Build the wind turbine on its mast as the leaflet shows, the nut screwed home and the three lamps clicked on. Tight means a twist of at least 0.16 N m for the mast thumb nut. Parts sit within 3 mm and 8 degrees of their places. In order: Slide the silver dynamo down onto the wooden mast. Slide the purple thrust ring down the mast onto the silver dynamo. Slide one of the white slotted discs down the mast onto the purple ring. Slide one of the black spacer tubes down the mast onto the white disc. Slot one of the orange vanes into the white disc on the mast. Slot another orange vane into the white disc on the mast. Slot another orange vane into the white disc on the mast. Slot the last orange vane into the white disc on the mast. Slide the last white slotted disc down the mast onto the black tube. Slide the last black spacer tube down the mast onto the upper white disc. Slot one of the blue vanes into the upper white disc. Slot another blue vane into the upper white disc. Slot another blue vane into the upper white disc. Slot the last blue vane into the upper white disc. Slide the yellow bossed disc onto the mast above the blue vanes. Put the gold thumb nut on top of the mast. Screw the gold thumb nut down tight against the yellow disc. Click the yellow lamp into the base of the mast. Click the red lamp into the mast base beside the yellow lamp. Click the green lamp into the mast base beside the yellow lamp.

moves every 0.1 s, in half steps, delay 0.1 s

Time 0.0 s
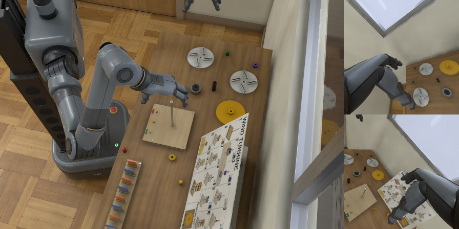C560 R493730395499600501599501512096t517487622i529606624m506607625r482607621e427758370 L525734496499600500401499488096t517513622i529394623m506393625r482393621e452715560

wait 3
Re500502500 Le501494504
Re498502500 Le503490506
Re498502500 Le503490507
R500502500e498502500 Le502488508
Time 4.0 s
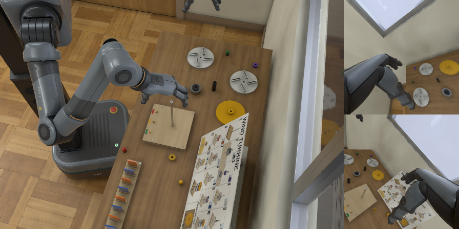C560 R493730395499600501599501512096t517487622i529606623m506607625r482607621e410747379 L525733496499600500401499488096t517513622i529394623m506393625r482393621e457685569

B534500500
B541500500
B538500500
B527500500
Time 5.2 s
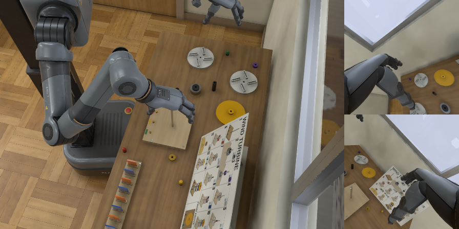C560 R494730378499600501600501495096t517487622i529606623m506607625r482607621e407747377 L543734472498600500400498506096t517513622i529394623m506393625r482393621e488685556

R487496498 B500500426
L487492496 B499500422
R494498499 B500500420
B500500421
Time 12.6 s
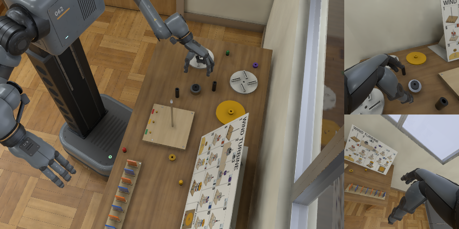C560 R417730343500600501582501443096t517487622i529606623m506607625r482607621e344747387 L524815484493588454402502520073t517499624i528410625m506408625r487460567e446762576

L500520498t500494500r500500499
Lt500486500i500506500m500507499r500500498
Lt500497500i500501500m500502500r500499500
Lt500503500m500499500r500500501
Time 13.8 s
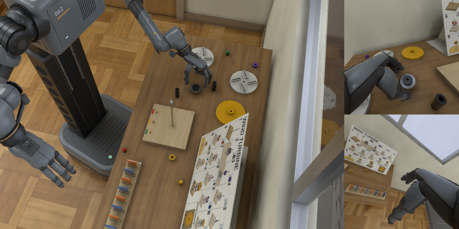C560 R417730343500600501582501443096t517487622i529606623m506607625r482607621e344746387 L523826475493588454402502520065t517494624i527412625m506412624r487460567e444769566

L496520491
L498512498
hold
hold
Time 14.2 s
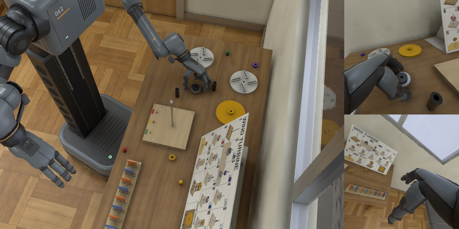C560 R417730343500600501582501443096t517487622i529606623m506607625r482607621e344747387 L522830474493588454402503520065t517494624i527412625m506412624r487460567e444770564

Lt500497500i500502500m500503500
Lt500495500i500504500m500505500
Li500504500m500505500
Lt500496500i500504500m500505500
Lt500496500i500505500m500505500
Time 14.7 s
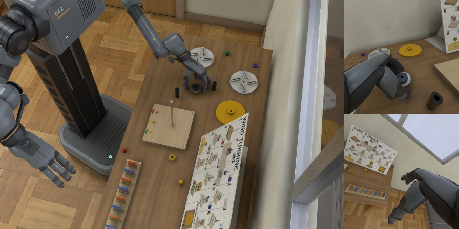C560 R417730343500600501582501443096t517487622i529606623m506607625r482607621e344747387 L522830474493588454402503520057t517490624i527416625m506417624r487460567e444770564

Lt500496500i500505500m500505500
Lt500496500i500505500m500505500
Lt500496500i500505500m500505500
Lt500496500i500505500m500505500
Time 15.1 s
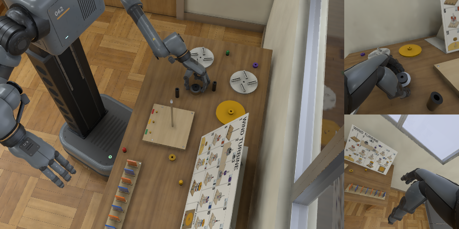C560 R417730343500600501582501443096t517487622i529606623m506607625r482607621e344747387 L522830474493588454402503520046t517485624i526422625m506423624r487460567e444770564

Lt500496500i499506500m500499500
Lt500495499i500502499m500502499
Lt501485497i500506498m500507498r500500497
Lt502476495i499511498m500511497
L500500500t502475494i499513498m500512497r500500497
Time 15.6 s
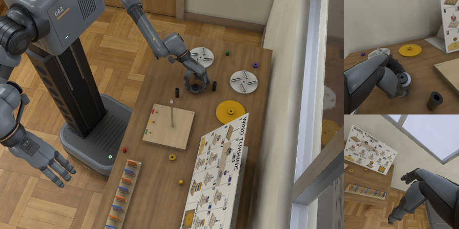C560 R417730343500600501582501443096t517487622i529606623m506607625r482607621e344747387 L522830474493588454402502520041t517482623i526425624m506425624r487460565e444770564

Lt502474494i499514498m500513497r500500497
Li499514497r500500497
Lr500500497
Lr500500497
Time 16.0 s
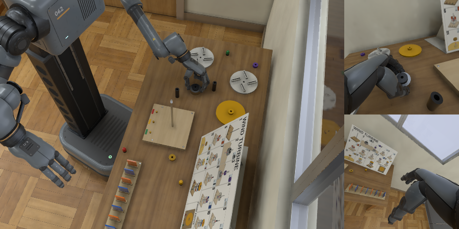C560 R417730343500600501582501443096t517487622i529606623m506607625r482607621e344747387 L522830474493588454402503519040t517482623i526426625m506426624r487460561e444770564

hold
R502502500 L500498500500502500500r500499498
R513512502e486490503 L500482500
R527526501500498500500e476484503 L497464496500504500500
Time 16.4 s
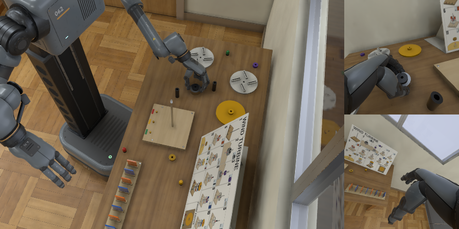C560 R418731343500600501582501443096t517487622i529606623m506607625r482607621e343746387 L522829474493588454402502520040t516482623i526426624m506426624r487459558e445769565

R541542502e484490503 L492446481500514500500r500499499
R556556503500498498500 L483434463500524500500
R568568505500496498500 L477424447500534500500
R573578506500496498500 L474420438500542502500r500499499
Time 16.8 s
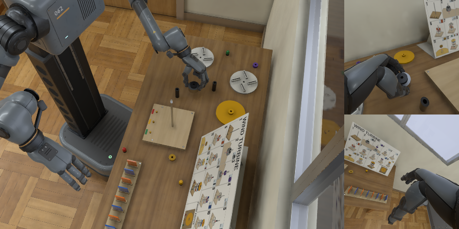C560 R429742344500600501583501444096t517487622i529606623m506607625r482607621e342745388 L519815467486589456407503536040t516482623i526426624m506426624r487458557e454764570

R573582510498494498500 L471418432500548502500
R572584512498494498500 L468420431500548502500
R567586518500494498500 L468418431500546502500
R563590522500494498500 L468412429500548500500
